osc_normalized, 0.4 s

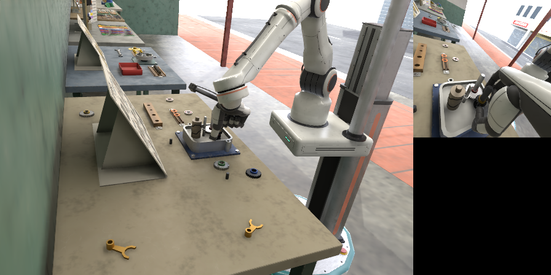R 481 147 54, 10 -22 -97, -51 -85 14, 25, tips 24 35 154, 23 100 157, 9 62 96, -14 60 82, -31 57 76. Base. Camera 725 1117 534, -19 -87 -45, -98 16 9

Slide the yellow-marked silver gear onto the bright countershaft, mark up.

[0.000, -0.005, 0.090, 0.000, 0.000, 0.000, 0.63, 0.000, 0.000, 0.000, 0.000, 0.000, 0.000, 0.000, 0.006, 0.035, 0.001, -0.014, 0.040, 0.002, -0.010, 0.017, 0.000, 0.000, 0.000]
